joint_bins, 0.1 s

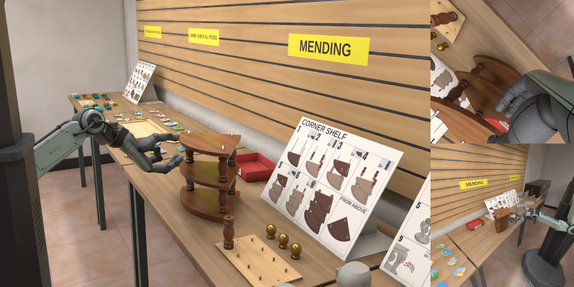R joints 48 -16 128 -21 -58 -157, 319 -419 209, 36 -93 8, 3 -7 -100, 43, tips 20 25 149, 31 87 150, 8 87 150, -13 48 79. Torso joints 668. Base. Camera -853 -311 576, 94 -18 -29, -19 -98 0

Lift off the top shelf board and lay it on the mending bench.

130 130 126 130 128 126 95 128 128 128 128 128 128 128 128 128 128 128 128 128 128 128 128
